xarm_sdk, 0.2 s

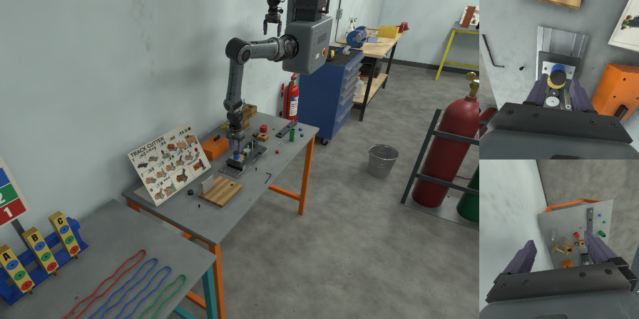R 340 -218 594, 0 0 -100, -100 0 0, 94. L 145 534 136, 0 -1 -100, 100 -1 0, 45. Base. Camera -689 1750 1079, 46 -68 -57, -84 -55 -1
right.set_servo_cartesian([340.0, -218.2, 594.0, -179.9, 0.0, -90.1])
right.set_gripper_position(850)
left.set_servo_cartesian([145.5, 533.9, 135.5, 180.0, 0.6, 89.1])
left.set_gripper_position(403)
base.move(0.0, 0.0, 0.0)

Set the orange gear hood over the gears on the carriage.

right.set_servo_cartesian([340.1, -218.3, 594.1, -179.9, 0.0, -90.1])
left.set_servo_cartesian([165.4, 525.5, 153.5, 180.0, 0.7, 89.2])
